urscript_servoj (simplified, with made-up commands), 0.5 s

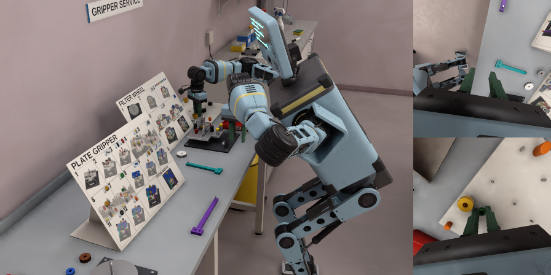R joints 130 50 -91 92 94 -93 1, 570 -302 21, 0 0 -100, 65 -76 0, 17. L joints 157 64 -85 130 -57 106 -33, 350 270 172, -1 1 -100, 97 -24 -1, 32. Torso joints 275. Base. Camera 321 1596 828, 10 -89 -44, -99 -10 -1
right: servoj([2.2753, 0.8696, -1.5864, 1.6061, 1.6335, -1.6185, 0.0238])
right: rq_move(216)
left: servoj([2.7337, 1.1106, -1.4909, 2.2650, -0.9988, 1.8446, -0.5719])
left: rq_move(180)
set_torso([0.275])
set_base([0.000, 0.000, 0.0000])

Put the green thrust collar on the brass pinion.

right: servoj([2.3243, 0.8622, -1.5891, 1.5915, 1.6677, -1.6543, 0.0186])
right: rq_move(254)
left: servoj([2.7274, 1.1126, -1.4947, 2.2689, -1.0049, 1.8398, -0.5729])
set_torso([0.277])
